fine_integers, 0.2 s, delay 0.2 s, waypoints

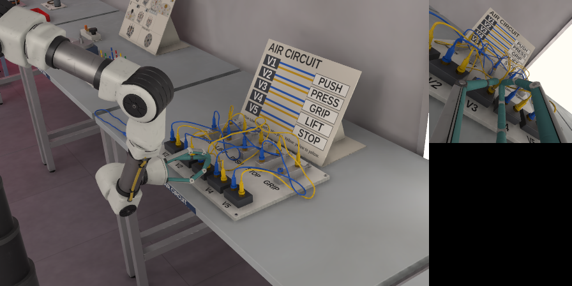R 359 -532 71, 85 -51 -13, -50 -86 12, 4, tips 0 -11 197, 5 5 197, -3 5 197. Base. Camera -893 -1239 902, 77 42 -48, 44 -90 -7
35904,-53154,7068,20426,-4340,17235,356,0,-1100,19738,492,547,19703,-287,547,19698,0,0,0

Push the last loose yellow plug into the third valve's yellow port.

35532,-53133,5907,20519,-4333,17137,3132,0,1333,18764,-2234,-1279,18185,2347,-1389,18104,-18,11,0
